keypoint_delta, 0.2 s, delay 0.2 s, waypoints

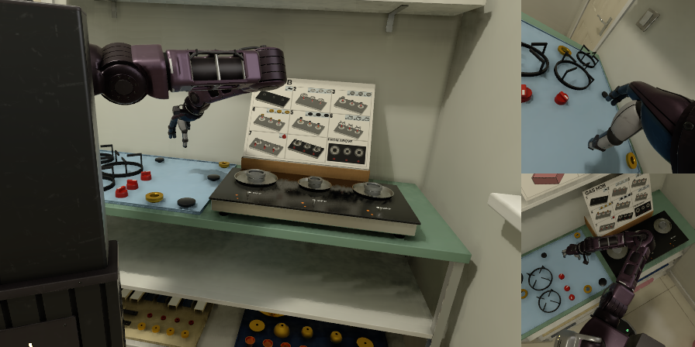R -252 269 1067, -10 99 11, -65 -15 74, 69, tips 13 -2 104, 20 80 105, 5 80 105, -8 34 55, -18 33 50. Base. Camera 417, 2 33 94, 100 -6 0

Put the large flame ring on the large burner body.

R398509523511500494497504494t500500500i500500500m500499500r500501500l501500499 B500501500
